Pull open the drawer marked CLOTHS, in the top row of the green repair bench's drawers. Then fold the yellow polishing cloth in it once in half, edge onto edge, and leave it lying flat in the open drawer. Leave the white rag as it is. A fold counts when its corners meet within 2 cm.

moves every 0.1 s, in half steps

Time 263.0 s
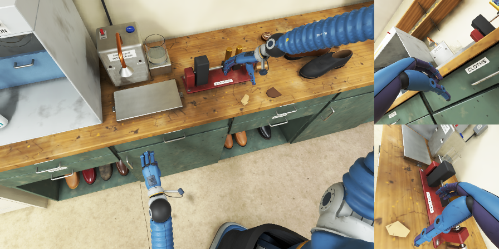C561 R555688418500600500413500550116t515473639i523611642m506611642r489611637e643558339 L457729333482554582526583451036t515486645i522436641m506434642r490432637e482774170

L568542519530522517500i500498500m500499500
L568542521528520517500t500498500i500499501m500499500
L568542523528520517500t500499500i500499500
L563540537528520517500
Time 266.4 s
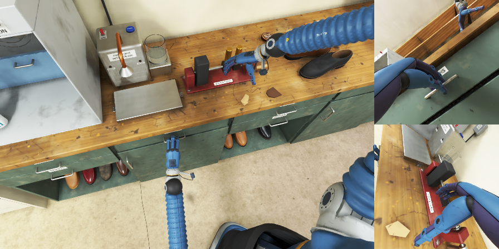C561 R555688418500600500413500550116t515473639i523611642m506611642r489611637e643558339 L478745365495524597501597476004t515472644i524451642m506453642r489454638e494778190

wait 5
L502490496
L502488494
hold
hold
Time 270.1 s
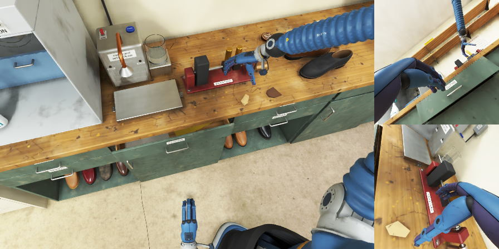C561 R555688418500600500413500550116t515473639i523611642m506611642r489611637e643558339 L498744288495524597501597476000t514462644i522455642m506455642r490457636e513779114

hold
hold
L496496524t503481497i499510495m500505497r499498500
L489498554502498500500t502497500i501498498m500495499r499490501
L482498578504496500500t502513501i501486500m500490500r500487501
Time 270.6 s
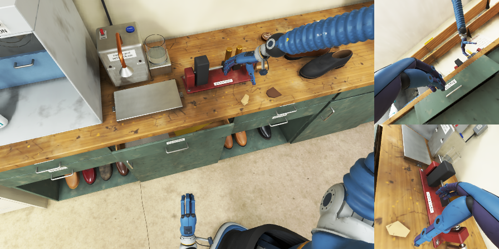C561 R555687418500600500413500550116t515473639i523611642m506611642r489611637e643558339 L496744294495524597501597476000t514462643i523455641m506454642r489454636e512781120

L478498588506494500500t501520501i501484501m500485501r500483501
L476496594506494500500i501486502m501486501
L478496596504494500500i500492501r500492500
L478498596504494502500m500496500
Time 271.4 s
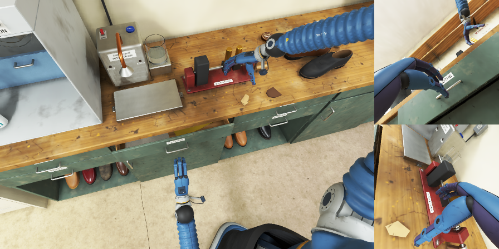C561 R555688418500600500413500550116t515473639i523611642m506611642r489611637e643558339 L486745337486516598502599484030t515481644i523436642m506436642r490436637e514789163

L483498574
L487498556
L489498540
L491500528
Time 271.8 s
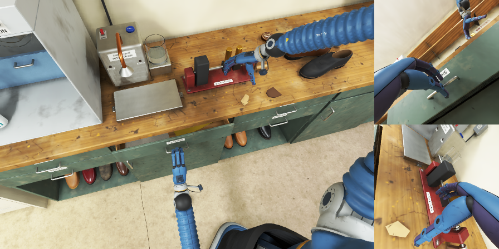C561 R555688418500600500413500550116t515473639i523611642m506611642r489611637e643558339 L483745348485516598502599484030t515481644i523436642m506436642r490436637e514788177

L496498522
L498498512
hold
hold
Lt500498500i500502500m500502500r500501500
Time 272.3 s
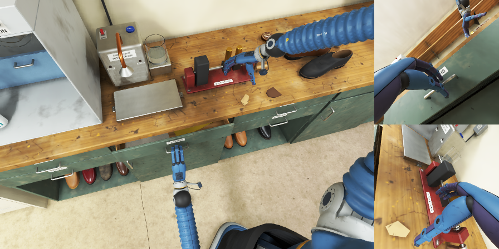C561 R555688418500600500413500550116t515473639i523611642m506611642r489611637e643558339 L482745351485516598502599484030t515481644i523436642m506436642r490436637e514788180

Lt500495500i500506500m500505500r500504500
Lt500495500m500505500
Lt500495500i500506500m500505500r500504500
Lt500495500i500506500m500505500r500505500
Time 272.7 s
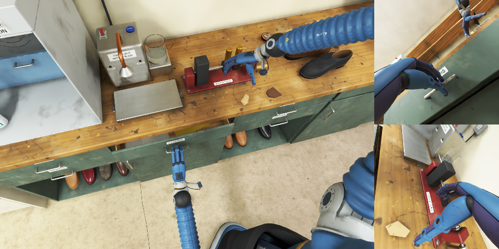C561 R555688418500600500413500550116t515473639i523611642m506611642r489611637e643558339 L482745351485516598502599484018t515476644i523443643m506442642r490440637e514788180

Lt500495500i500506500m500505500
Lt500496500i500506500m500505500r500505500
Lt500501500i500506500m500505500r500505500
Li500506500m500505500
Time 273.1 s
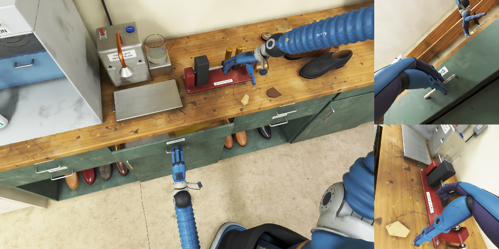C561 R555688418500600500413500550116t515473639i523611642m506611642r489611637e643558339 L482746351485516598502599484010t515473644i523449643m506448642r490446637e514788180

Li500506500m500505500r500505500
Li500501499m500505500r500505500
Lt501485500i498508496m500503498r500507500
Lt502470497i496515492m500505496r500506500
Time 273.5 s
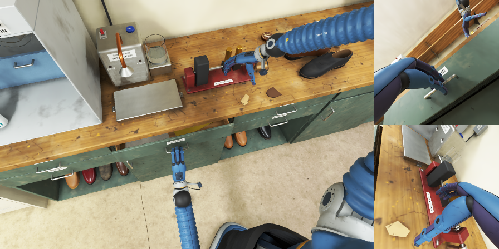C561 R555688418500600500413500550116t515473639i523611642m506611642r489611637e643558339 L482745351485516598502599484004t515472645i524452643m506453642r490452638e514788180

Lt503458493i494521489m500508494r500506497
Lt503461493i494521488m500509494r501508496
Lt503461492i492523488m499511494r501509495
Lm499510495r501508496
Li492523487
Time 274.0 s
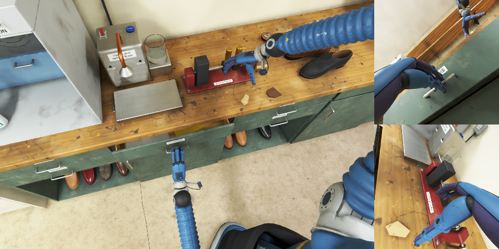C561 R555688418500600500413500550116t515473639i523611642m506611642r489611637e643558339 L482746351485516598503599484000t514468645i525453643m506455641r490453638e514788180

hold
hold
L504490480
L509490462
L515490444t504462492m499508496
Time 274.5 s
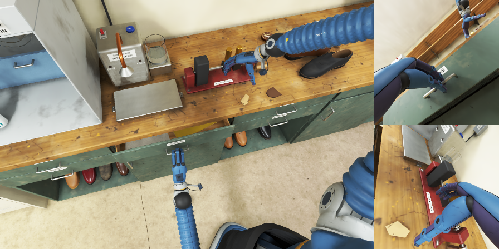C561 R555688418500600500413500550116t515473639i523611642m506611642r489611637e643558339 L483746348485516598503599484000t514468645i524453643m506455641r490453638e514788177

L517492432
L519492426
L520492424
L520492422
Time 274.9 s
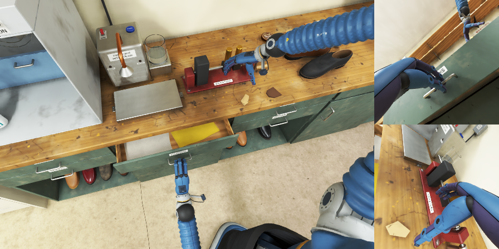C561 R555687418500600500413500550116t515473639i523611642m506611642r489611637e643558339 L487746334485516598503599484000t514468645i524453643m505455642r490453638e518790163

L520492422
L520492424
L518492424m500506496r500508495
L518492424
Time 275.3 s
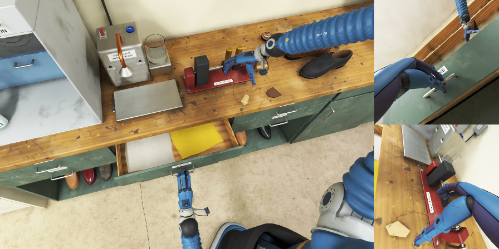C561 R555688418500600500413500550116t515473639i523611642m506611642r489611637e643558339 L491746321485516598503599484000t514468645i524453643m505456642r490453638e521790148

L520492422
L518492422
L518492422
L517492426
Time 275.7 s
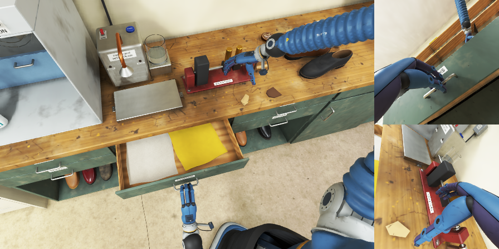C561 R555687418500600500413500550116t515473639i523611642m506611642r489611637e643558339 L495746304486516598502599484000t515468645i524453643m505456642r489453638e526789133

L515492432e531490441
L511492444e527492453
L509492454e519492460
L507492464e511492470
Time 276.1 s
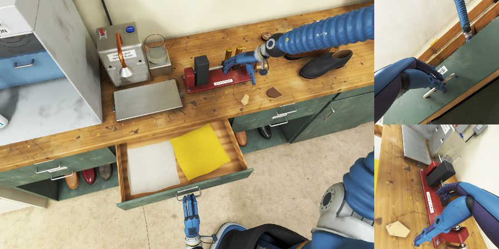C561 R555688418500600500413500550116t515473639i523611642m506611642r489611637e643558339 L498746293486516598502599484000t515468645i524453643m505456642r489453638e531787122

L505492472m500505497r501509495e508494478
Le504496490
hold
hold
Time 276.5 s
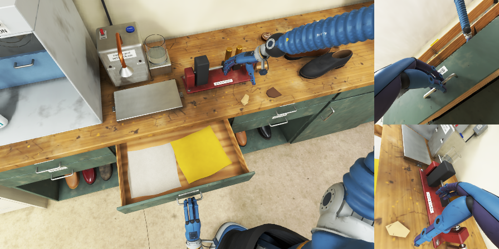C561 R555688418500600500413500550116t515473639i523611642m506611642r489611637e643558339 L499746290486516598502599484000t515468645i524453643m505455642r489453638e532786119

hold
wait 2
R502490496 L498494492
R502486496e500496506 Le504492498
R500482496e500492508
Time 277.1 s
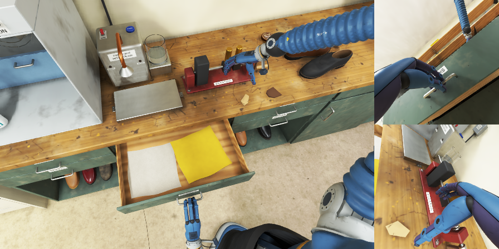C561 R555687418500600500413500550116t515473639i523611642m506611642r489611637e643558339 L499746290486516598502599484000t515468645i524453643m505455642r489453638e532785119

R500478498e500488508 Le508482498
R502478498e498486508 Le508482498
R502474496e498482508 Le508476496
R500470496e498478508 Le508472496
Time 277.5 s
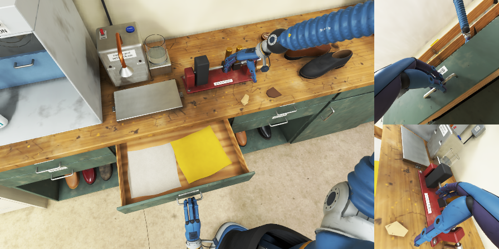C561 R555683418500600500413500550116t515473639i523611642m506611642r489611637e643553339 L499746290486516598502599484000t515468645i524453643m505455642r489453638e533781118

R500466496e498474508 Li493523487m500504498r501510494e510470496
R500464498e498472508 Le510468498
R500462498e498470508 L498496494e510464498
R500460498e500466508 Le512462498
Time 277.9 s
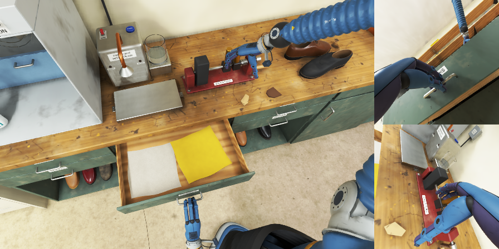C561 R555676418500600500413500550116t515473639i523611642m506611642r489611637e643547339 L499746290486516598502599484000t515468645i523453643m505455642r489453638e535774118

R502458496e500464508 Le512460498
R502456496e500462508 Le512458498
R500454496e498460508 Le512456500
R500452496e498460508 Le512456500
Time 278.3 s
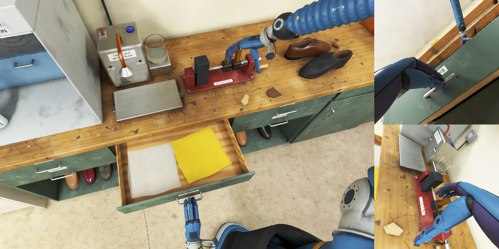C561 R555667418500600500413500550116t515473639i523611642m506611642r489611637e643538339 L499746290486516598502599484000t515468645i523453643m505455642r489453638e537766118

R500452498e498460506 Le510456500
R502450498e498460506 Le510458502
R502450496e498458504 Lt502463492e510458502
R500448496e498458504 Le508458502
